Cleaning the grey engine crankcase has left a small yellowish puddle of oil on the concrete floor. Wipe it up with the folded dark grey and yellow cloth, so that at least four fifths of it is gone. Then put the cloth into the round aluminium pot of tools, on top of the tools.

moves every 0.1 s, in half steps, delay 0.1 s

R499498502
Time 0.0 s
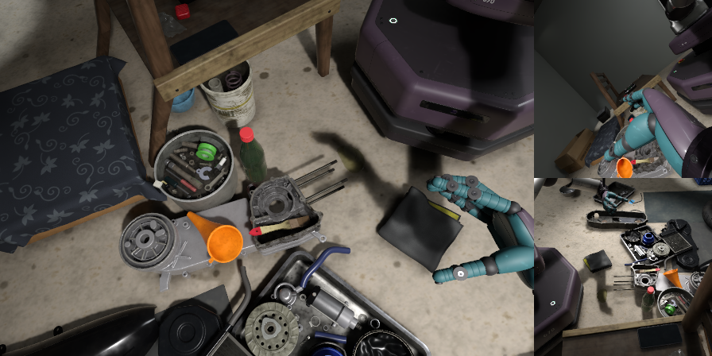C564 R548607281401507512510479597096t515488623i521606624m504606625r487607622l472604602e619566319

R501502503501498498500
R506506507503494493500
R513518515505486485500
R520530524510478474500
R528552534513470462500
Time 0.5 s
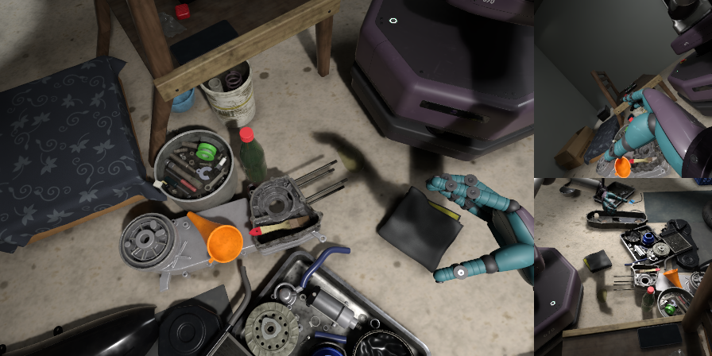C564 R549609282401512507504476597096t515488623i521606624m504606625r487607622l472604602e623561320

R537572545517464453500
R543590552519458447500
R546600555520456445500e539430530
R546608553520456445500
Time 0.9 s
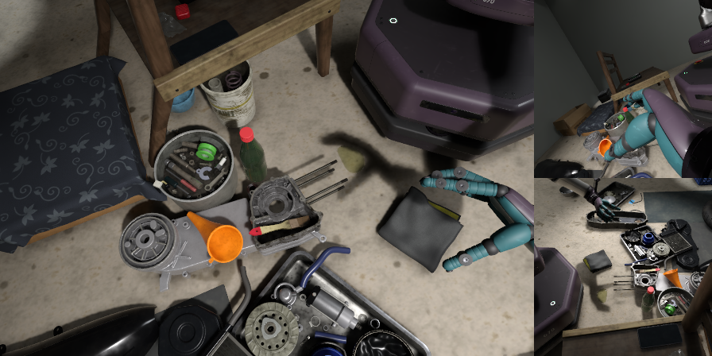C564 R555622288408537489477469592096t515488623i521606624m504606625r487607622l472604602e631548324

R545612551519458447500
R540614548518460449500
R538616547520462450500
R535618544519462452500e494496499
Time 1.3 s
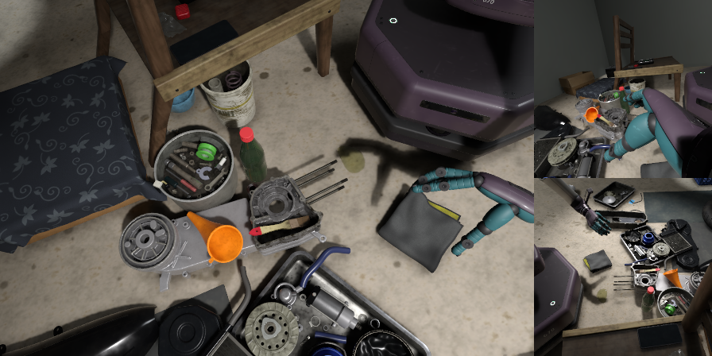C564 R563642296427564474446471579096t515488623i521606624m504606625r487607622l472604602e632542327

R532620541519462452500e492506494
R529622537517462453500e490518489
R526624536517462453500e483530484
R525626533513468460500e485548480
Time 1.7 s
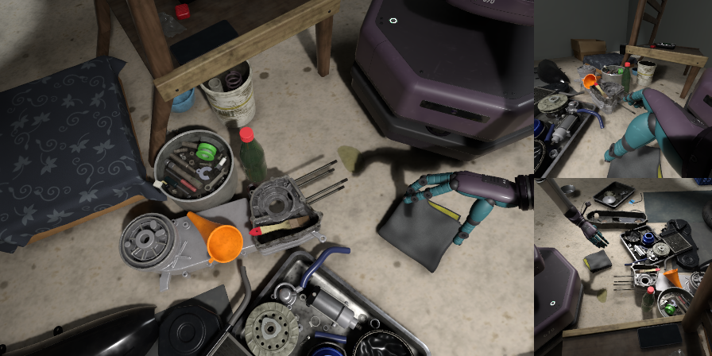C564 R568661301450581469426479564096t515488623i521606624m504606625r487607622l472604602e631544326

R524626530511476470500e494572478
R522620525508486482500e503586479
R518610519e512594483
R514588513
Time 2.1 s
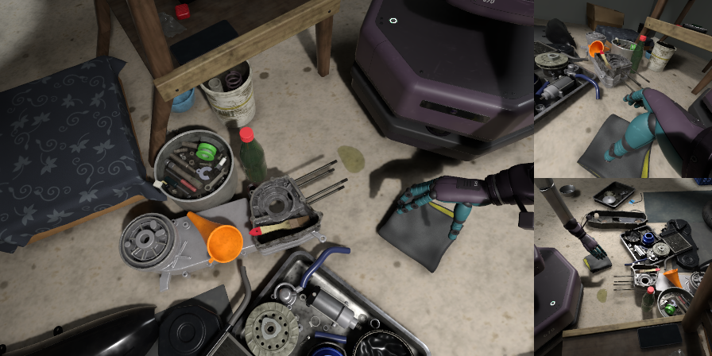C564 R573682307472591470414490550096t515488623i521606624m504606625r487607622l472604602e630554323

R509562509
R504536506
R501516503
hold
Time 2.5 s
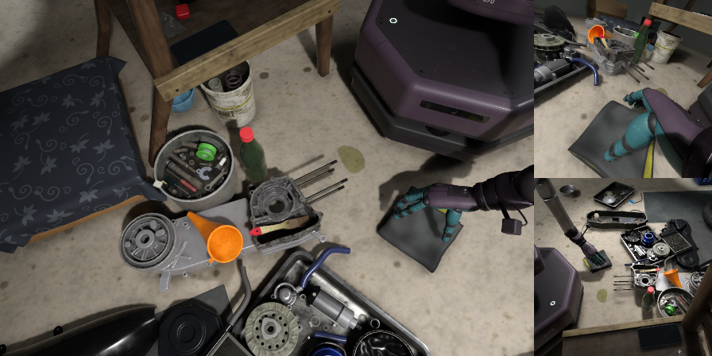C564 R575695308473592470413491549096t515488623i521606624m504606625r487607622l472604602e632566321

hold
hold
hold
hold
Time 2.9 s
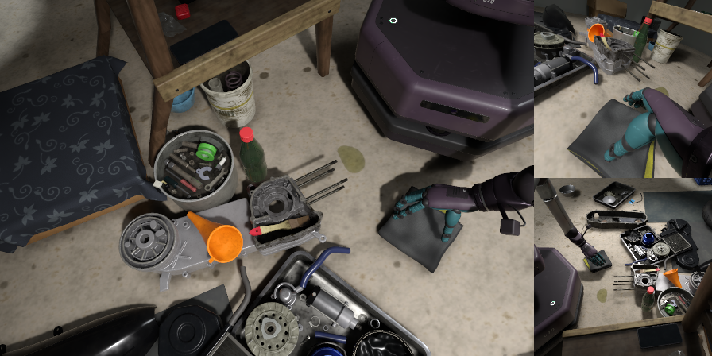C564 R575696308473592470413491549096t515488623i521606624m504606625r487607622l472604602e632567321

hold
R500496500
hold
hold
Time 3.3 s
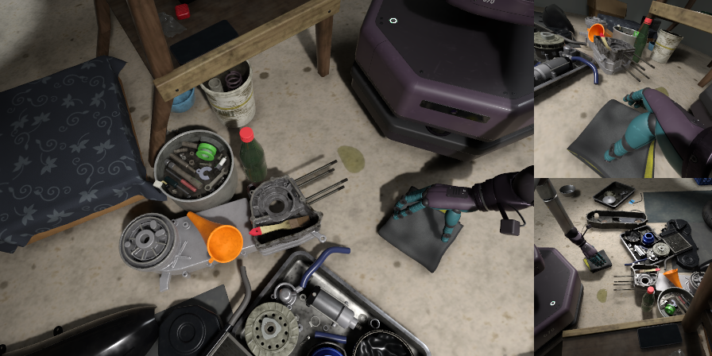C564 R575695308473592470413491549096t515488623i521606624m504606625r487607622l472604602e632566321

hold
hold
R502506501498498499500
R505512502
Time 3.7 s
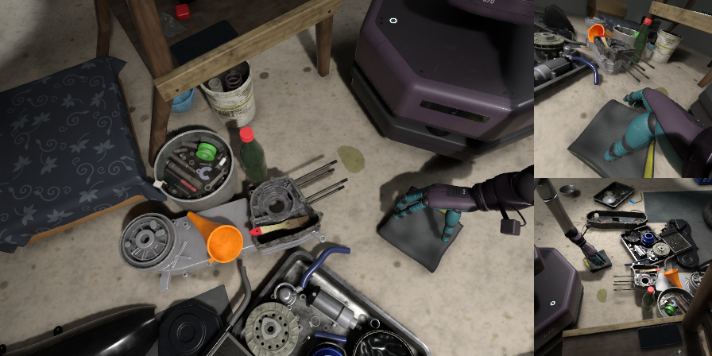C564 R575695308473592470413491549096t515488623i521606624m504606625r487607622l472604602e632566321

R510516502498496499500
R510516502
R510512502501496498500
R506508501
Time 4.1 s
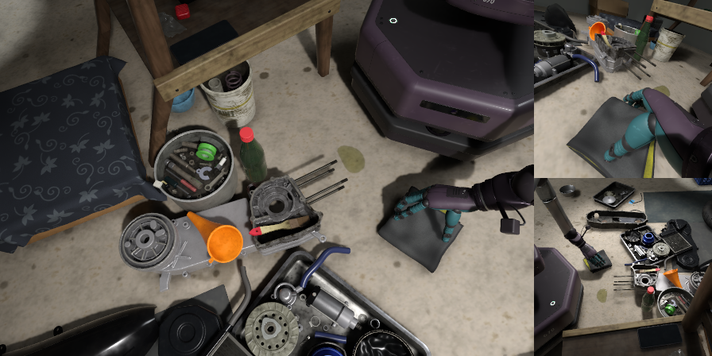C564 R576698309474592469413491548096t515488623i521606624m504606625r487607622l472604602e633568321

hold
R502502501
R502502501
R502504501
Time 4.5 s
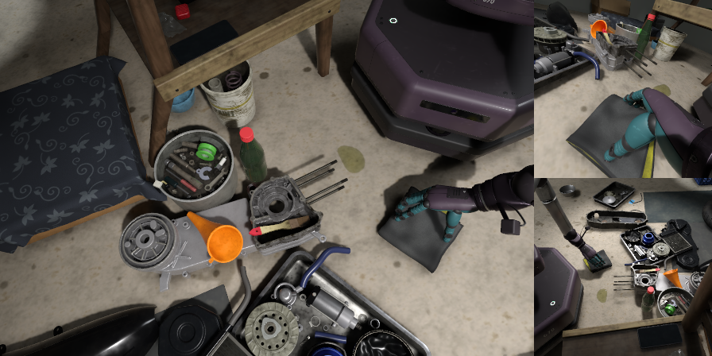C564 R577699309475592469412492547096t515488623i521606624m504606625r487607622l472604602e633569321

hold
R500502500t500501500i500499500m500499500r500499500l500499500
Rt500504501i500495501m500495500r500495500l500497502
R500502500499500502500t500505501i500494501m500494500r500494500l500496502
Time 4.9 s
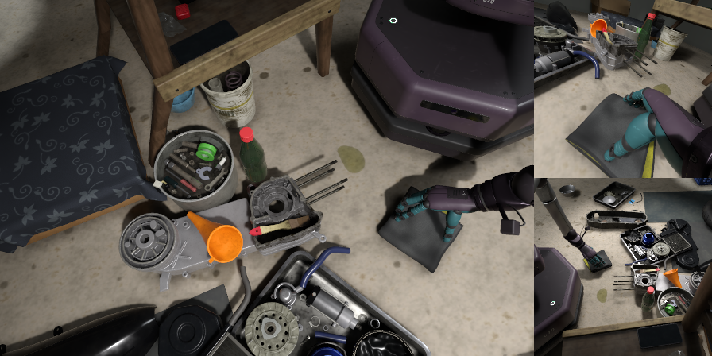C564 R578699309475592469412492547096t515489623i521604625m504606625r487606622l472603603e633570321

Rt500508501i500493501m500490500r500490500l500493504
R500504500501500503500t500508500i500493500m500494500r500494500l500494503
R500502500501500503500t500507500i500495500m500499500r500494500l500495502
R500502500501500503500t500515501i500492501m500496500r500495500l501496502
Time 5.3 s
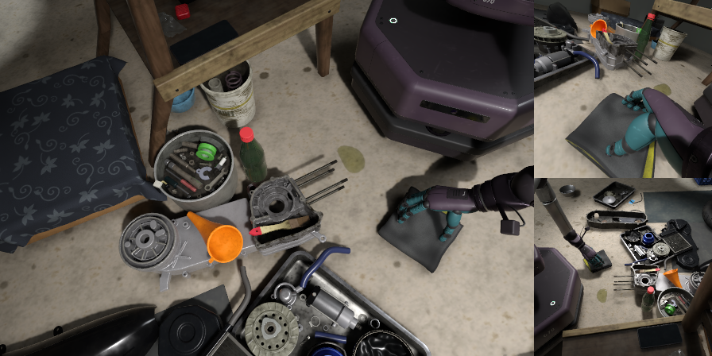C564 R578700309474592470412491547082t515499624i521594626m504596625r488596622l472596607e634571321

R500502500501500503500t501530499i500485501m500490500r500493500l501495502
R500504500501500503500t502537495i499480499m500487499
R500504500501500503500t502530493i500481498m500486499r500492500l500492501
R500502500502500505500t502525491i500479495m500481498r500483500l500483501
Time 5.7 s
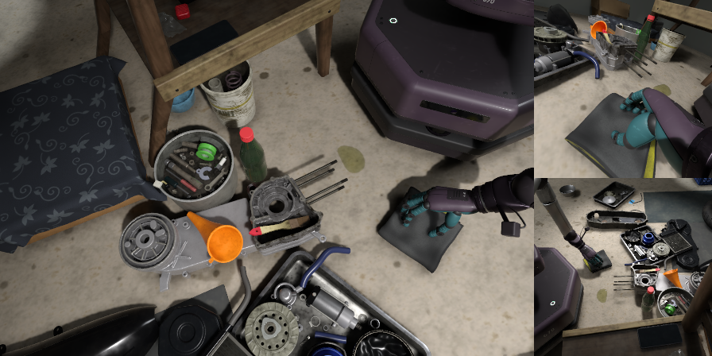C564 R577701309473591470412489547032t517533622i520575626m504585625r488589622l473590609e634572321

Rt501517493i500482496m500482498r500482500l500483500
R500498500500500500500t498480506i500504501m500498501r500497500l500499500
Rt497481508i500507503m500503502r500493500l500495500
Rt499498502i500499500m500500501r500492500l500492500
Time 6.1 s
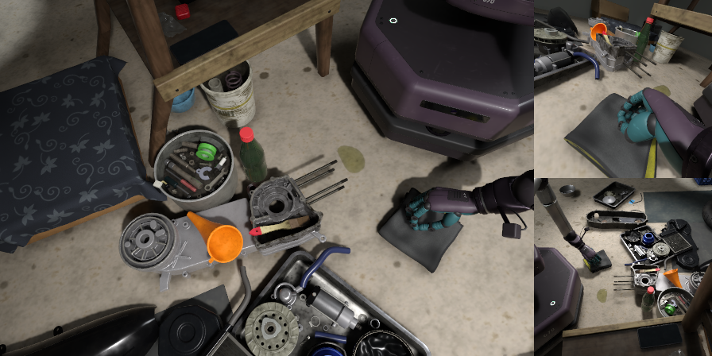C564 R578701309471591471412487546015t516538621i521564624m504571624r488575622l473577610e634573321

Rt502523491i500487496m500493498
Rt503528488i500484495m500491497r500495500l500495499
Rt502517492i500490497r500497500l500497499
Rt501503500i499496500m500498500r500497500l500497500
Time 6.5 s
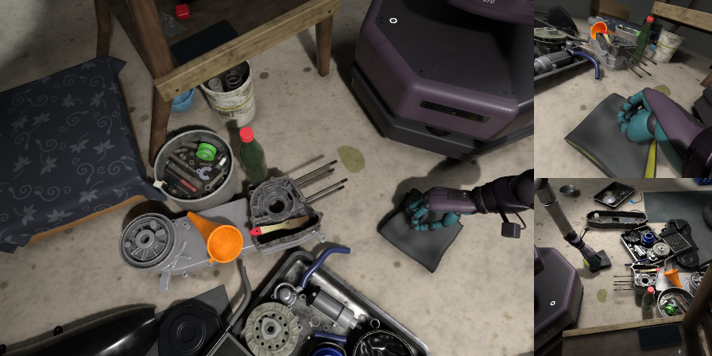C564 R577701309472591471412488546000t516551617i521558623m504565623r488565622l473566609e634572321

Rt500496503i499498500m500500501r500497499
Rt500492504i500499500r500496499l500497500
Rt500492503i500500501m500501501r500496500l500497500
Rt500492503i500501501m500501501
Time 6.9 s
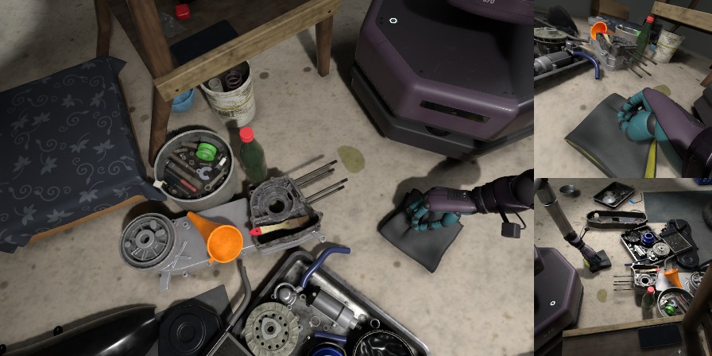C564 R577701309472591471412488546000t516547620i521558624m504565624r488562621l472564609e634572321

hold
Rt500496502i500501500
Rt500496501i500501500
Rt500497501i500501500
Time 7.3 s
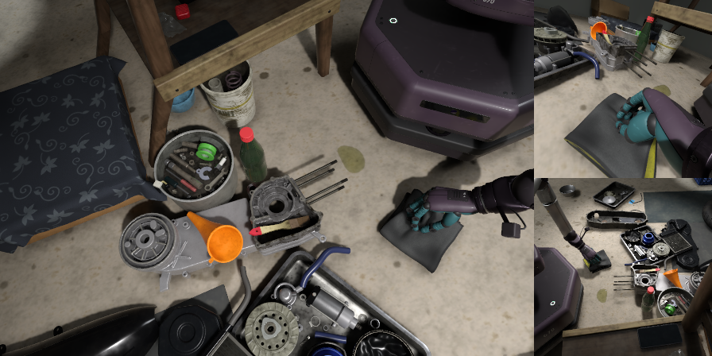C564 R577701309472591471412488546008t516539623i521559625m504566625r488560622l472562609e634572321

R500498500t500497501i500502501m500501501
R500494500498500499500t499491501i500507501m500505500r500506500l499506501
R500488500499500497500t499488501i500509500m500505500r500509500l500509500
R500484500497500497500t500476500i500521500m500515500r500518500l499519501
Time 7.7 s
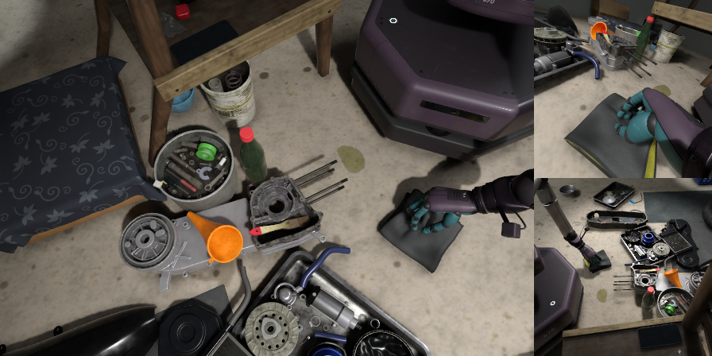C564 R577701309472591471412488546016t515534624i521563625m504568625r488561622l472563610e634572321

R499482502t500491500i500507500m500504500r500509500l501509499
R499482502497500497500t500485500i500513500m500512500r500512500l501515499
R500486500t500479500i500520500m500520500r500517501l501516497
R500492500499500497500t501474499i500528499m500526500r500526501l500520494
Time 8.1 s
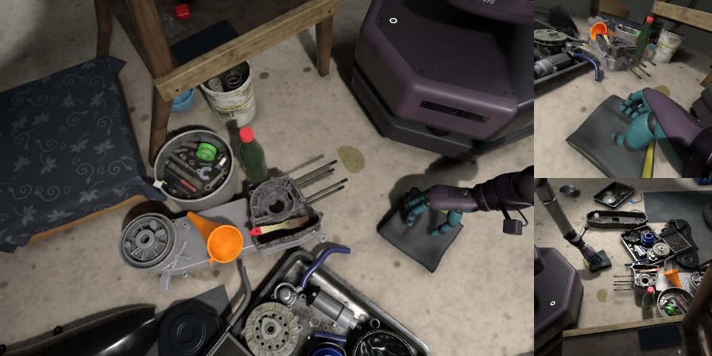C564 R577698309474591469412490547054t515512625i521582626m504582625r488580622l472585610e634568322

Rt500481498m500520499r500523499
Rt500490498l500510495
R500498500m500503500l500504498
hold
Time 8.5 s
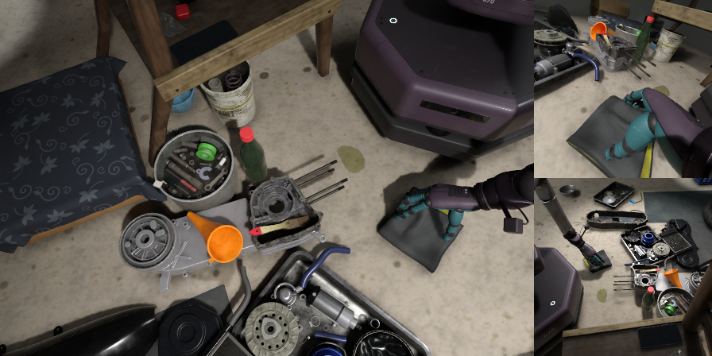C564 R577697309474592469412491547096t515490623i521605624m504606625r487605622l472601604e634568321

Rt500499500l500501500
hold
Rl500502499
hold
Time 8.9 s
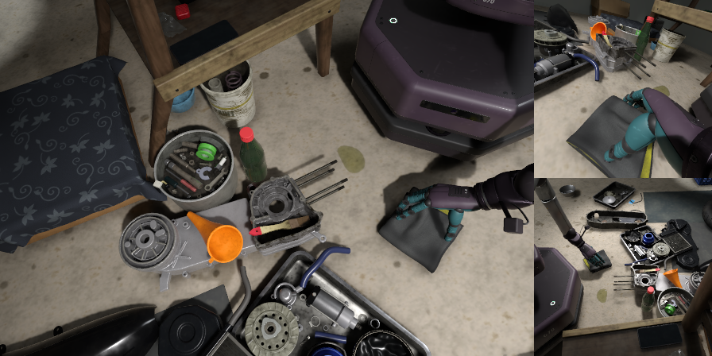C564 R577697309474592469412491547096t515488623i521605624m504606625r487606622l472604603e634568321

hold
hold
hold
hold
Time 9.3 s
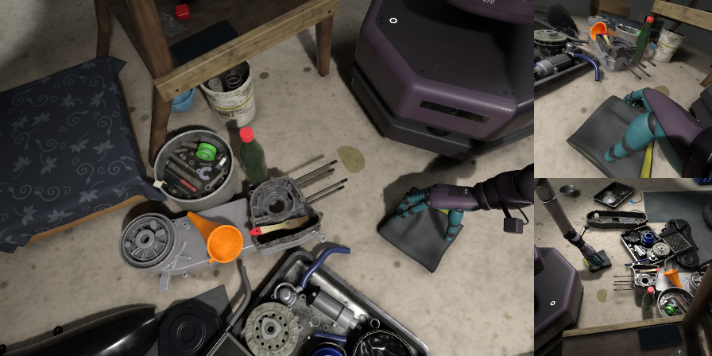C564 R577697309474592469412491547096t515488623i521605624m504606625r487606622l472605602e634568321

hold
hold
hold
hold
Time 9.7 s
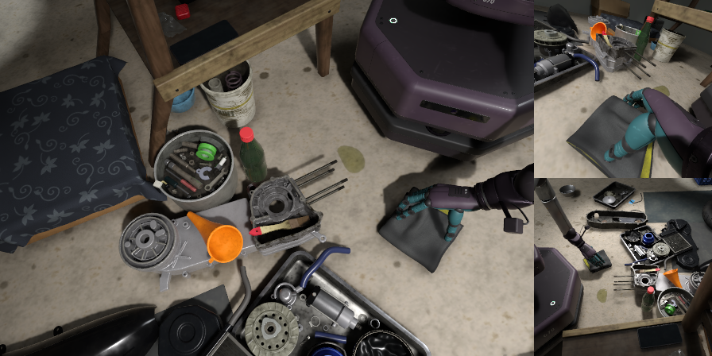C564 R577697309474592469412491547096t515488623i521605624m504606625r487606622l472605602e634568321

hold
hold
hold
hold
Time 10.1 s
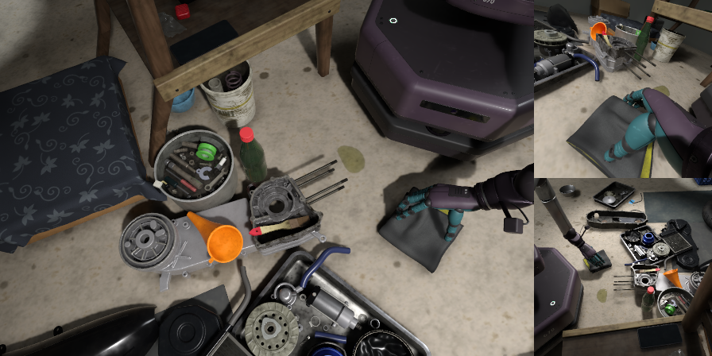C564 R577697309474592469412491547096t515488623i521605624m504606625r487606622l472605602e634568321

hold
hold
hold
hold
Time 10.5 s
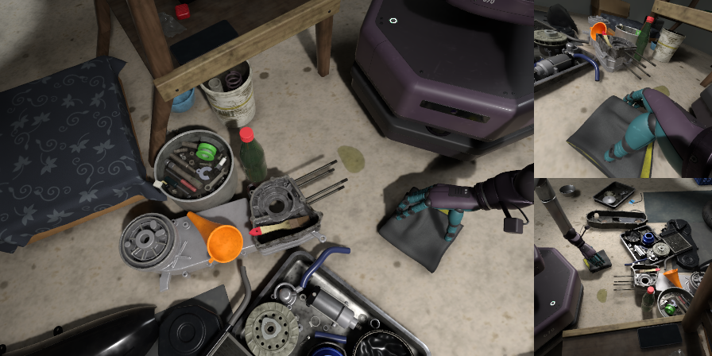C564 R577697309474592469412491547096t515488623i521605624m504606625r487606622l472605602e634568321

hold
hold
hold
hold
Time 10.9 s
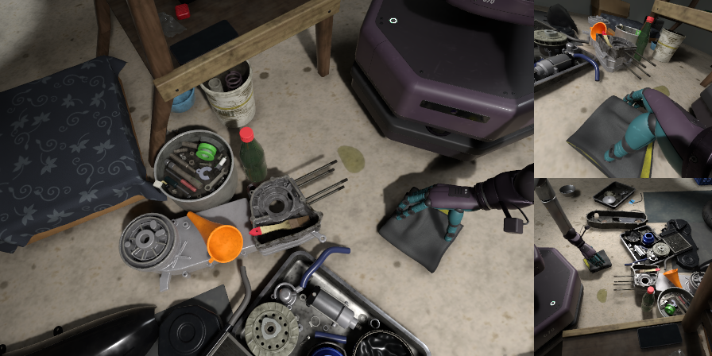C564 R577697309474592469412491547096t515488623i521605624m504606625r487606622l472605602e634568321

hold
hold
hold
hold
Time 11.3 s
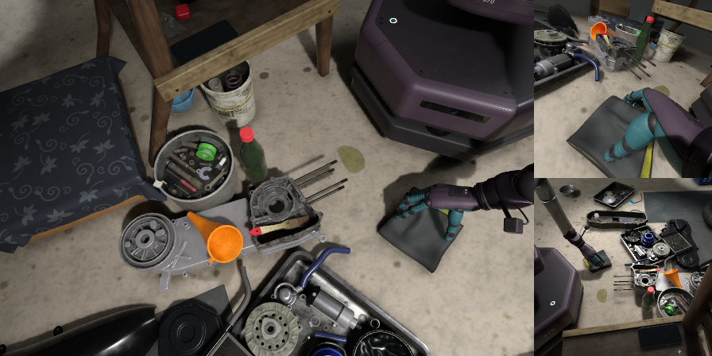C564 R577697309474592469412491547096t515488623i521605624m504606625r487606622l472605602e634568321

hold
hold
hold
hold
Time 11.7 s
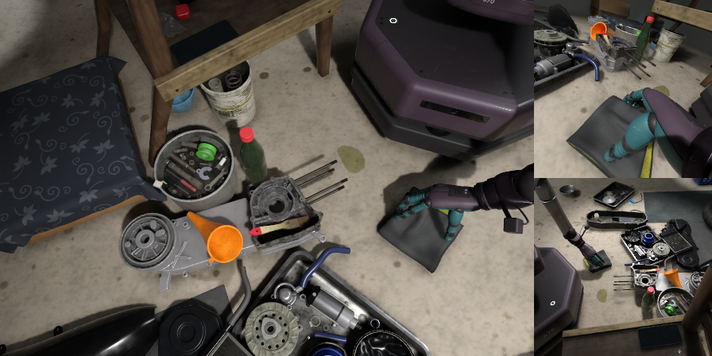C564 R577697309474592469412491547096t515488623i521605624m504606625r487606622l472605602e634568321

hold
hold
hold
hold
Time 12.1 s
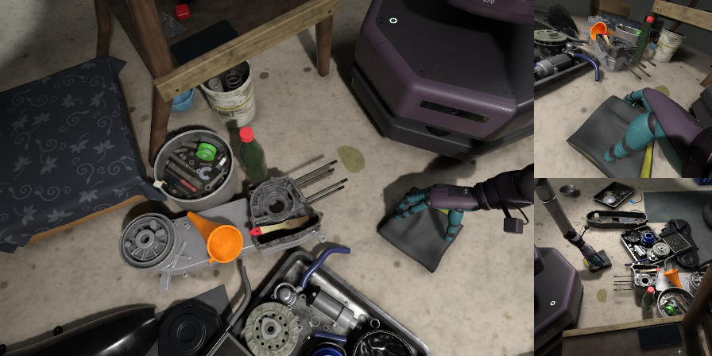C564 R577697309474592469412491547096t515488623i521605624m504606625r487606622l472605602e634568321

hold
hold
hold
hold
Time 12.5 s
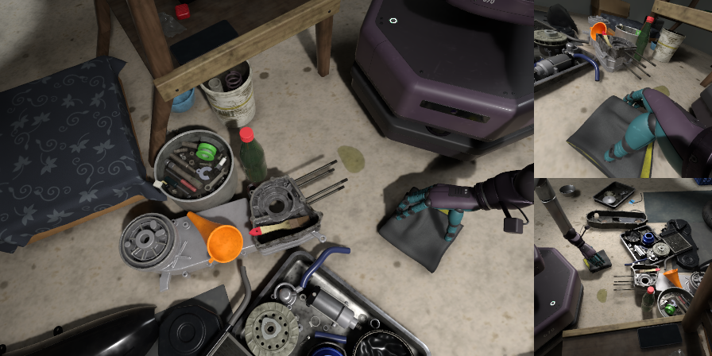C564 R577697309474592469412491547096t515488623i521605624m504606625r487606622l472605602e634568321

hold
hold
hold
hold
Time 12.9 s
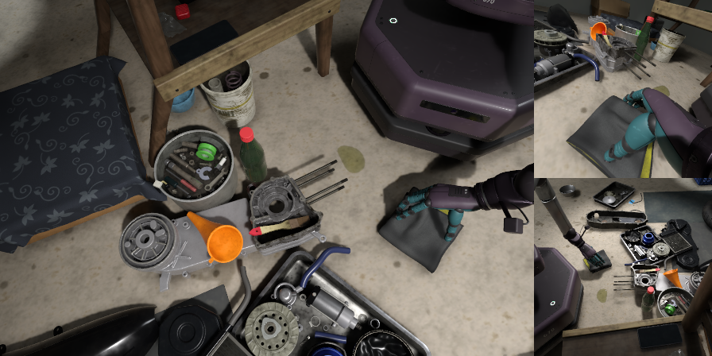C564 R577697309474592469412491547096t515488623i521605624m504606625r487606622l472605602e634568321

hold
hold
hold
hold
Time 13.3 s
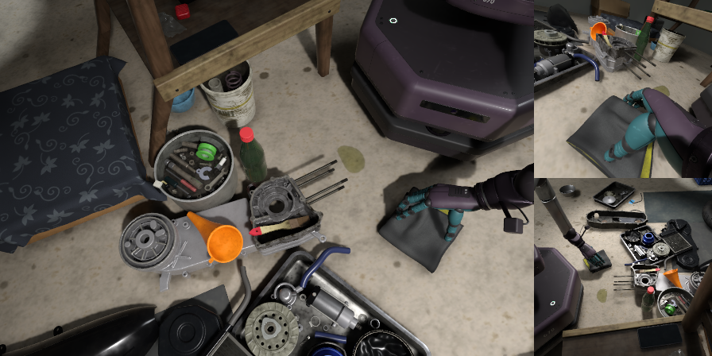C564 R577697309474592469412491547096t515488623i521605624m504606625r487606622l472605602e634568321

hold
hold
R500502500
R500512500501502503500
